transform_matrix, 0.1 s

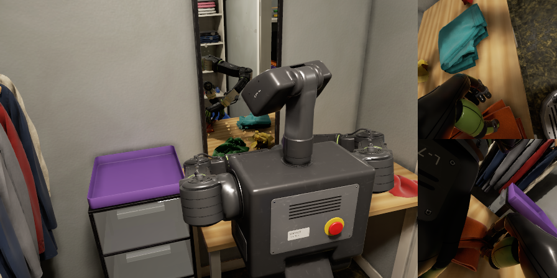R 487 -91 871, -2 24 -97, -10 96 24, 3, tips 16 40 123, 21 58 125, 4 59 125, -12 53 122, -27 55 109. L 364 -160 853, -14 27 -95, -44 85 30, 42, tips 15 -18 125, 21 -75 125, 4 -75 125, -13 -76 122, -27 -77 110. Base. Camera -564 313 1580, 90 -18 -40, -22 -97 -6
right matrix: -0.995 -0.098 -0.025 0.487 -0.101 0.965 0.243 -0.091 0.000 0.244 -0.970 0.871; gripper: 0.003; thumb: 0.016 0.040 0.123; index: 0.021 0.058 0.125; middle: 0.004 0.059 0.125; ring: -0.012 0.053 0.122; little: -0.027 0.055 0.109
left matrix: -0.888 -0.439 -0.137 0.364 -0.460 0.847 0.266 -0.160 0.000 0.300 -0.954 0.853; gripper: 0.042; thumb: 0.015 -0.018 0.125; index: 0.021 -0.075 0.125; middle: 0.004 -0.075 0.125; ring: -0.013 -0.076 0.122; little: -0.027 -0.077 0.110
base: 0.000 0.000 0.000

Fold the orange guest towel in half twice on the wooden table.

right matrix: -0.994 -0.105 -0.035 0.487 -0.110 0.939 0.327 -0.092 -0.002 0.329 -0.944 0.871; gripper: 0.000; thumb: 0.016 0.051 0.118; index: 0.020 0.049 0.122; middle: 0.004 0.054 0.123; ring: -0.012 0.054 0.122
left matrix: -0.896 -0.417 -0.154 0.369 -0.444 0.838 0.318 -0.158 -0.004 0.353 -0.936 0.843; gripper: 0.040; index: 0.021 -0.075 0.126; middle: 0.004 -0.074 0.125; ring: -0.013 -0.075 0.122
